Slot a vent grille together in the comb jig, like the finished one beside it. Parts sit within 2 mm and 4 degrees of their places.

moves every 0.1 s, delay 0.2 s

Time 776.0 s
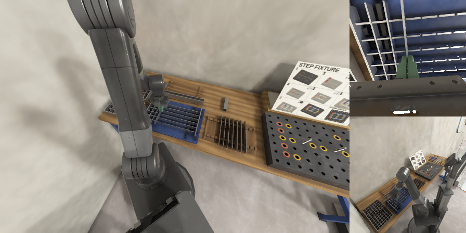C554 R480654374500600500595500469002e469515330 E468554

R500505499
R500504499
R500504499
R499505499
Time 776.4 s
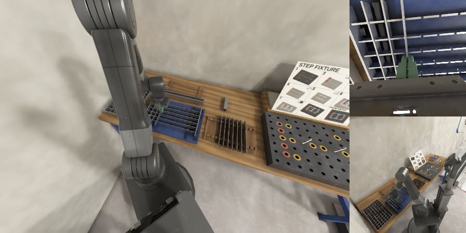C554 R480657374500600500595500469002e468516333 E468554

R499505499
R500504499
R500503499
R500502499
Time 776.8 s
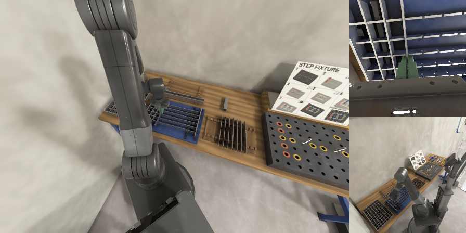C554 R480659374500600500595500469002e468517335 E468554

hold
hold
R500501499500500500514
R499501499500500500513
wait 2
R500501500
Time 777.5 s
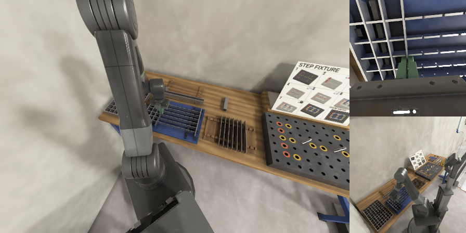C554 R480660374500600500595500469002e468518336 E468554

hold
hold
hold
hold
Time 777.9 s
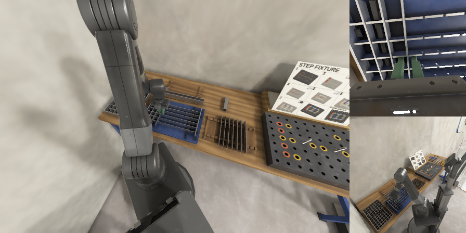C554 R480660374500600500595500469015e468518336 E468554

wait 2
R500496499
R500492499
R499486499
R500481498
R506480497
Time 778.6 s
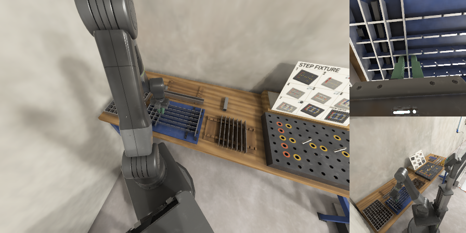C554 R480658374500600500595500469015e468517335 E468554

R514483495
R524490492
R533496488
R540500486
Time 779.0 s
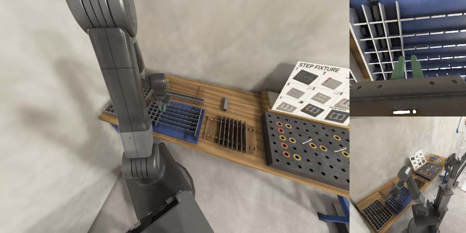C554 R484651373500600500595500469015e470513327 E468554

R543500485
R544500484
R544500484
R544501484
